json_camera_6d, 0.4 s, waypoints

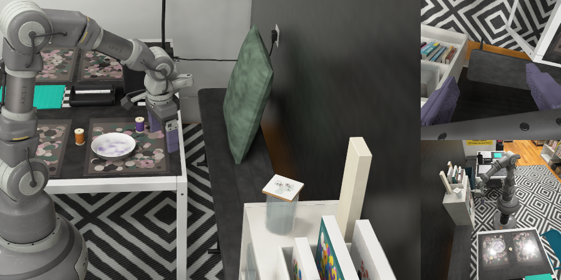R -123 -8 1748, 3 80 60, -49 -51 71, 94. Camera 1257, 3 -84 -54
{"arm": {"position": [-0.123, -0.008, 1.748], "rotation": [-0.870, 0.319, -0.375, -0.491, -0.510, 0.706], "gripper": 0.094}}

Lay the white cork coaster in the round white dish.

{"arm": {"position": [0.013, 0.040, 1.659], "rotation": [-0.525, 0.604, -0.600, -0.848, -0.310, 0.431], "gripper": 0.094}}
